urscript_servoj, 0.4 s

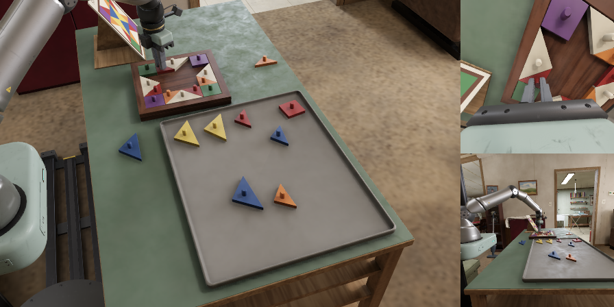R joints -42 57 9 65 -10 58 25, 495 485 47, 0 0 -100, 46 -89 0, 11. Torso joints 485. Base. Camera 395 -687 800, 18 68 -71, 95 -29 -5
servoj([-0.7331, 1.0014, 0.1629, 1.1376, -0.1661, 1.0130, 0.4290])
rq_move(230)
set_torso([0.485])
set_base([0.000, 0.000, 0.0000])

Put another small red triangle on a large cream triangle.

servoj([-0.7328, 1.0026, 0.1631, 1.1375, -0.1657, 1.0128, 0.4285])
rq_move(190)
